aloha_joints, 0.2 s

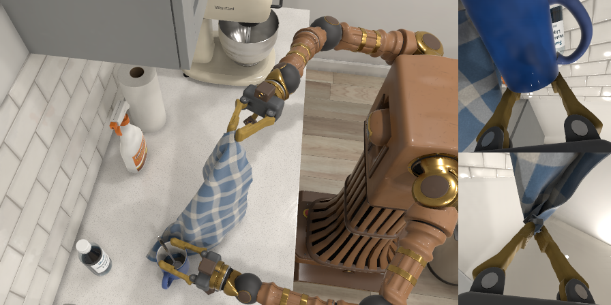R joints 107 -6 104 64 43 11 -125, 533 275 446, 41 89 20, -91 42 0, 2. L joints 58 67 117 80 -142 7 40, 670 441 109, 96 -27 -1, 27 96 0, 46. Torso joints 359. Camera 487 723 1118, 7 -51 -86, -99 -14 0
[1.009, 1.165, 2.047, 1.399, -2.483, 0.121, 0.701, 0.46, 1.871, -0.112, 1.810, 1.123, 0.748, 0.186, -2.187, 0.02, 0.359]

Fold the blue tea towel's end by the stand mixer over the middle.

[1.015, 1.164, 2.033, 1.396, -2.485, 0.119, 0.707, 0.46, 1.863, -0.147, 1.839, 1.061, 0.725, 0.143, -2.200, 0.05, 0.359]
